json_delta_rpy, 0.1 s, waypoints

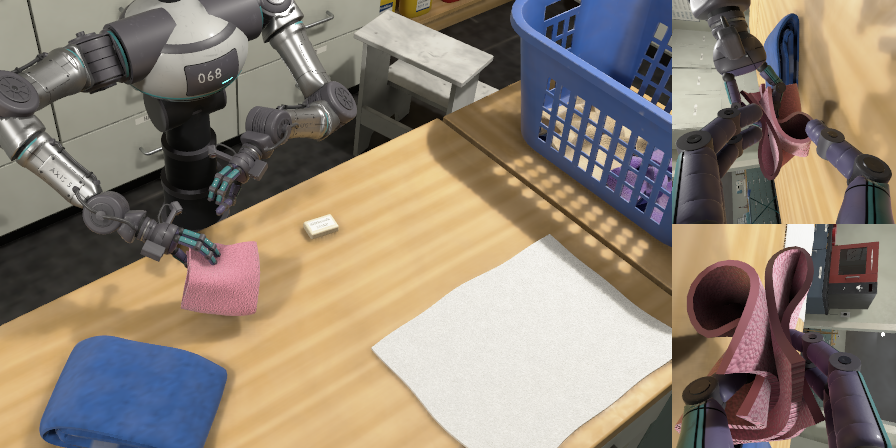R 453 -219 105, 74 60 -31, 24 19 95, 8, tips 0 -15 96, 8 5 97, -8 3 97. L 361 -146 110, 42 -87 -27, -12 25 -96, 25, tips 0 19 96, 8 -18 97, -8 -18 97. Camera 1234 -649 1076, -53 46 -71, 61 79 5

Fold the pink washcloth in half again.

{"right": {"position": {"x": -6.9, "y": -0.8, "z": -41.3}, "rotation": {"roll": 3.0, "pitch": -0.7, "yaw": 1.3}, "grip": 0.01, "thumb": {"thumb_x": 0.0, "thumb_y": 21.2, "thumb_z": -10.2}, "index": {"index_x": 0.0, "index_y": -17.3, "index_z": -10.0}, "middle": {"middle_x": 0.0, "middle_y": -16.6, "middle_z": -9.5}}, "left": {"position": {"x": -0.2, "y": -3.9, "z": -26.8}, "rotation": {"roll": -2.9, "pitch": -1.8, "yaw": -1.9}, "grip": 0.31, "thumb": {"thumb_x": 0.0, "thumb_y": 0.2, "thumb_z": 0.0}, "index": {"index_x": 0.0, "index_y": -0.3, "index_z": 0.0}, "middle": {"middle_x": 0.0, "middle_y": -0.2, "middle_z": 0.0}}}
